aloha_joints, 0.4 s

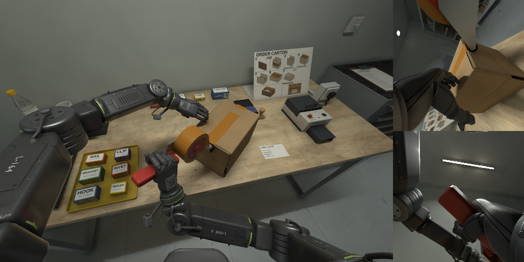R joints 19 11 -78 105 -118 -60 137, 358 138 1181, 73 65 19, 6 -34 94, 0, tips 17 43 92, 18 31 68, 4 26 68, -6 20 66, -14 25 75. L joints 80 24 -93 65 135 -49 -108, 601 4 1080, 39 -35 -85, 44 88 -16, 72, tips 13 3 104, 17 -80 105, 3 -82 105, -11 -82 103, -23 -82 89. Torso joints 869. Base. Head 0 49. Camera 124 4 1537, 66 0 -75, 0 -100 0
[1.392, 0.427, -1.624, 1.136, 2.363, -0.847, -1.879, 0.89, 0.013, 0.003, 0.104, 0.017, -0.080, 0.105, 0.003, -0.082, 0.105, -0.011, -0.082, 0.103, -0.023, -0.082, 0.089, 0.337, 0.193, -1.366, 1.832, -2.058, -1.046, 2.391, 0.00, 0.017, 0.043, 0.092, 0.018, 0.031, 0.068, 0.004, 0.026, 0.068, -0.006, 0.020, 0.066, -0.014, 0.025, 0.075, 0.869, 0.000, 0.000, 0.000, 0.000, 0.849]

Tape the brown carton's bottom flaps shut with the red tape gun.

[1.392, 0.414, -1.635, 1.120, 2.352, -0.855, -1.885, 0.86, 0.013, 0.003, 0.104, 0.025, -0.075, 0.106, 0.003, -0.081, 0.105, -0.011, -0.082, 0.102, -0.023, -0.083, 0.089, 0.349, 0.192, -1.352, 1.859, -2.020, -1.030, 2.423, 0.00, 0.018, 0.057, 0.084, 0.018, 0.028, 0.064, 0.004, 0.024, 0.065, -0.007, 0.018, 0.058, -0.009, 0.022, 0.070, 0.868, 0.000, 0.000, 0.000, -0.002, 0.849]
